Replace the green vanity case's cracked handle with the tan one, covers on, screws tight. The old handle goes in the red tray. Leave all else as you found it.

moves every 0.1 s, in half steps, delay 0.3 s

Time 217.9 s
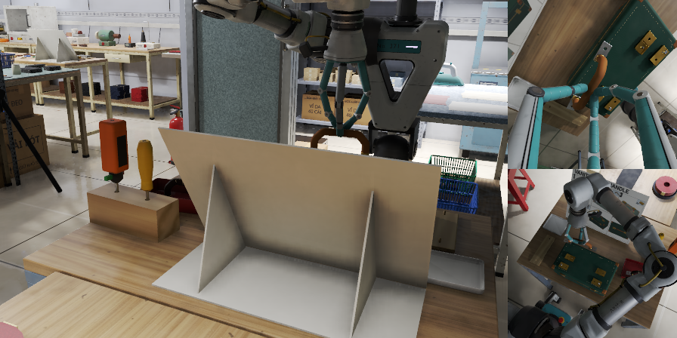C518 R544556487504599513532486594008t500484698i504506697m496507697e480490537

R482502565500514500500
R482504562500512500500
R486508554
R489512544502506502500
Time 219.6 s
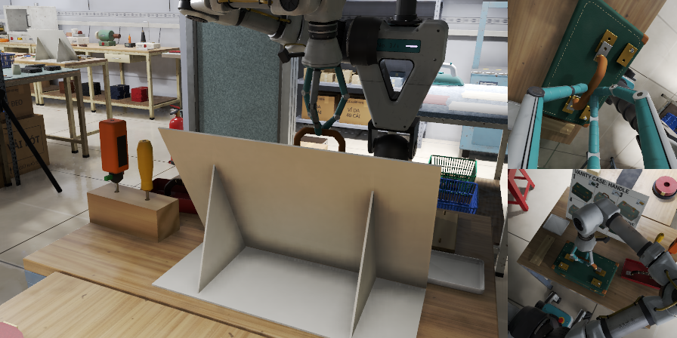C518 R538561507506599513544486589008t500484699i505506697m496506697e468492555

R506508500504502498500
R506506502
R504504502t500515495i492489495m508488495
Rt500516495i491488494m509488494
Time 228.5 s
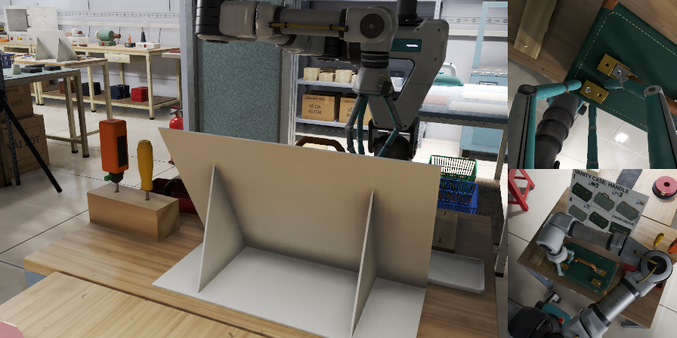C518 R563577507501600500410502544044t500471700i525514699m476514699e480504531

R504502500
R504504500
R502504500
R502504500
R502504500
R502506500
hold
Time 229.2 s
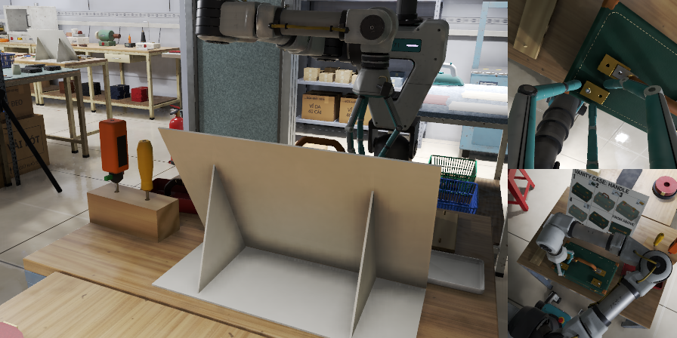C518 R563578507501600500410502544044t500471700i525514699m476514699e480505531

R502498500
Rm499500500
hold
hold
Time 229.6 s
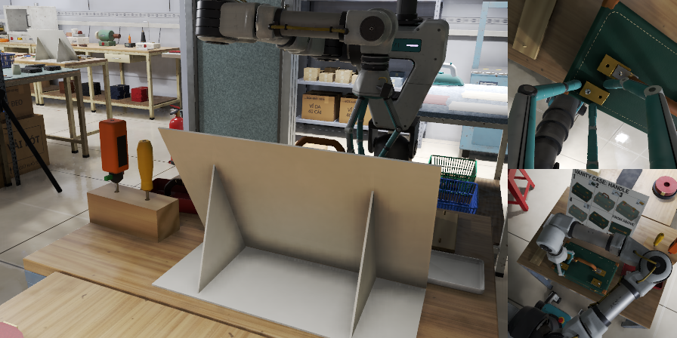C518 R563579506501600500410502544044t500471700i525514699m476514699e480505531

Rt500499500i501501501
hold
hold
R504498502i502501500
R504496504t500501500
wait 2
Ri499500500
hold
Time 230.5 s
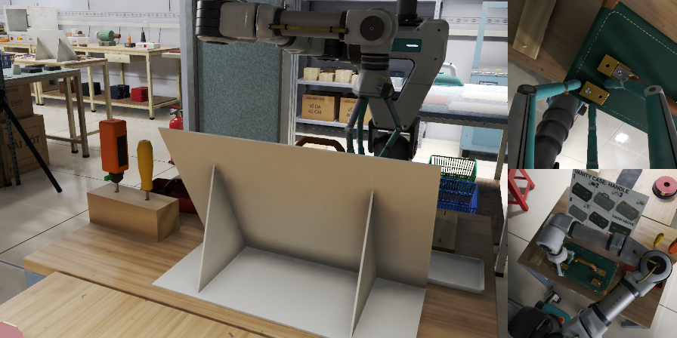C518 R563578507501600500410501544046t500471700i526515700m475514699e480505531

Ri499499500
hold
Rt500504500i497498500m503498500
Rt500505500i495497500m504498500
Rt500505500
Rt500505500i495497500m504498500
Rt500501500i495497500m504498500
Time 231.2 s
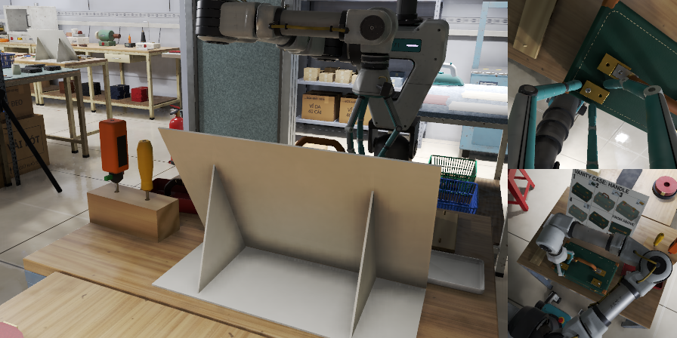C518 R563578507501600500410502544041t500474700i524514700m476514699e480505531

Rt500499500m504498500
Ri500500499m504498501
Rt500506499i494497498m505497499
Rt500512497i488494496m510494496
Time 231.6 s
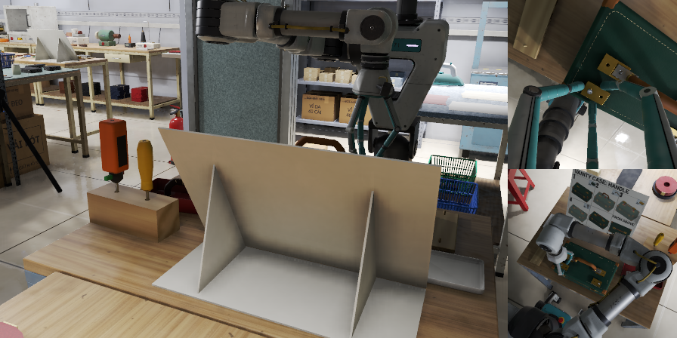C518 R563578507501600500410502544032t500477700i519511700m480511699e480505531

Rt500514496i484491495m514492494
Rt500508498i487494496m511495496
Ri487494496
Rt500505499m511496497
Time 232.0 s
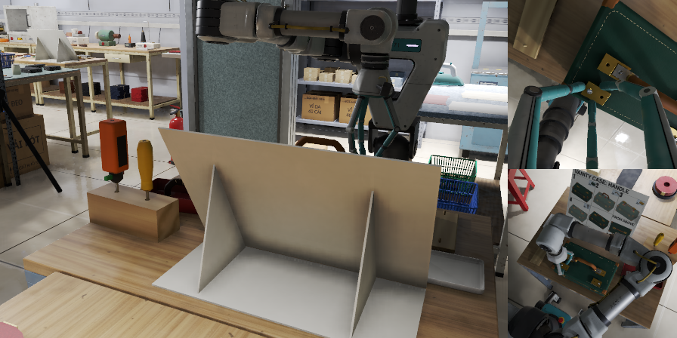C518 R563578507501600500410502544028t500480699i518510699m482510699e480505531

Rm511497497
Rt500506498
hold
hold
R504494500
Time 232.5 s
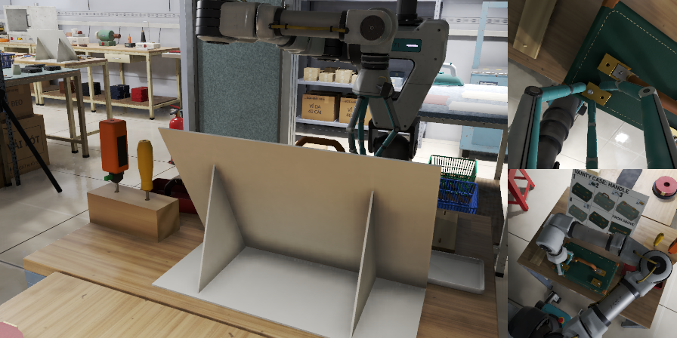C518 R563578507501600500410501544027t500481699i518510699m482509699e480505531

R504490500
R506482500
R506474500i486495496m512498497
R504470496
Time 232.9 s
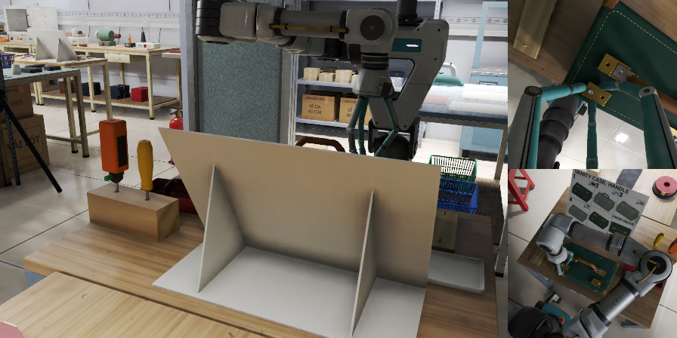C518 R563578507501600500410501544027t500481699i518510699m482510699e480504531

R502472490
R497480482i484494495m514496496
R491488476t500507498i482493494m515495495
R487494472t500508498i480492493m517494494
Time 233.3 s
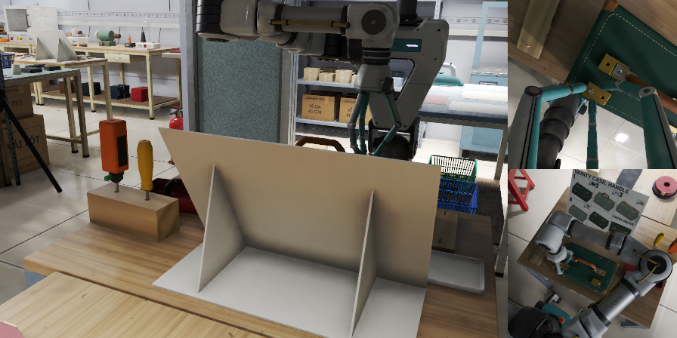C518 R563575507501600499410502544027t500482698i518510699m482511699e480503531

R485496470
R485498470i480493493
R485498468i481493494m517495495
R485500470
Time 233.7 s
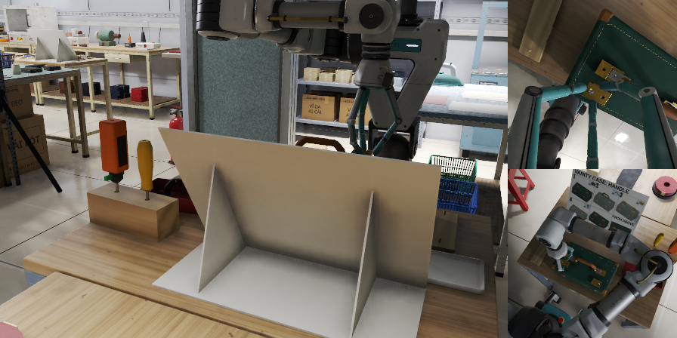C518 R562573503502600500410502544027t500482698i518510699m482511699e480502531

R485502474498500500500m516496495
R487502480
R490500488
Rt500506498i481494493m517495494
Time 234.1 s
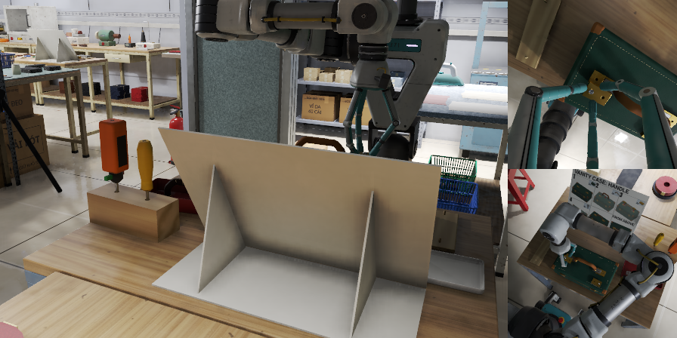C518 R559573498502600500410502544027t500483698i518511699m482511699e479503532

hold
hold
Ri481493493m517496495
hold
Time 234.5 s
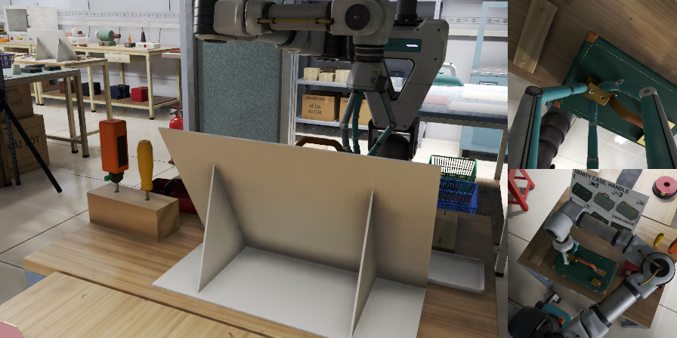C518 R557573495502600499410502544027t500483698i518511699m482511699e479504533

hold
R504498500500500502500
R504498498502500504500
R506498496502498506500
R508498496502498508500t500505499i480493493m517497495
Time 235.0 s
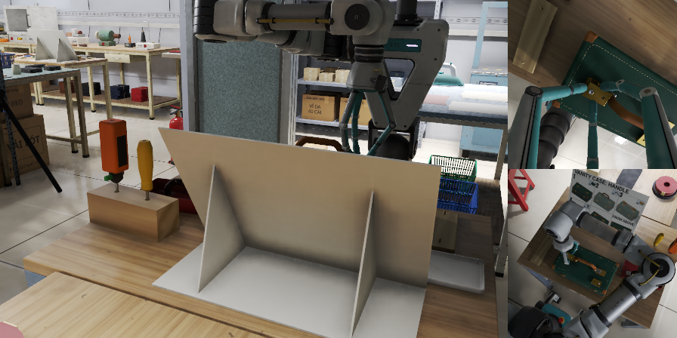C518 R557573495502600499410502544027t500483698i518511699m482511699e478504533

R508500496502498508500
R508500498502498506500
R506502498t500505499
R504502500
